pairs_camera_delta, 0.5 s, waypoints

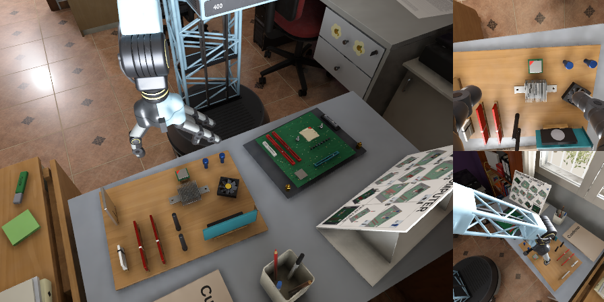R -154 -17 815, 1 61 79, 96 -23 16, 124, tips 0 -76 176, 30 125 156, 0 71 178, -30 125 156. Camera 1552, -1 -61 -79

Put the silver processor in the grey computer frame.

position x=+10 y=+22 z=+33 rotation rx=+0.1 ry=-2.3 rz=-3.0 grip=-33 thumb thumb_x=+0 thumb_y=+14 thumb_z=-1 index index_x=+0 index_y=+0 index_z=+0 middle middle_x=+0 middle_y=-21 middle_z=+0 ring ring_x=+0 ring_y=+0 ring_z=+0
